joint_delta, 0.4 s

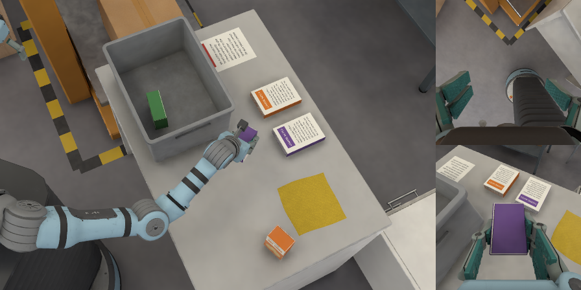R joints 36 49 59 -134 62 -10, 536 -583 919, 65 -17 -74, -25 -97 0, 44. L joints 68 0 46 0 -115 0, 552 211 957, 0 0 -100, 0 -100 0, 120. Torso joints 328. Camera -115 -687 2281, 40 12 -91, 32 -95 2

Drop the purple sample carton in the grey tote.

R643495479466622449496 L501500498500501500500
